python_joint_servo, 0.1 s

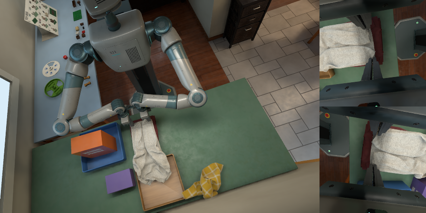R joints 64 36 -92 136 54 -94 9, 410 -133 83, 14 -1 -99, 99 0 14, 3. L joints 68 15 -98 125 57 -94 21, 407 -7 80, 14 0 -99, -99 0 -14, 4. Torso joints 769. Base. Camera 849 158 1244, -40 -5 -91, 23 96 -16
right.servo_j([1.110, 0.636, -1.614, 2.369, 0.946, -1.645, 0.153])
right.gripper.move(0.003)
left.servo_j([1.193, 0.261, -1.708, 2.181, 1.002, -1.642, 0.359])
left.gripper.move(0.004)
torso.move(0.769)
base.move(0.000, 0.000, 0.000)

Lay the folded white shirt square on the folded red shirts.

right.servo_j([1.095, 0.624, -1.628, 2.400, 0.916, -1.669, 0.190])
right.gripper.move(0.000)
left.servo_j([1.185, 0.254, -1.723, 2.213, 0.979, -1.666, 0.395])
left.gripper.move(0.000)
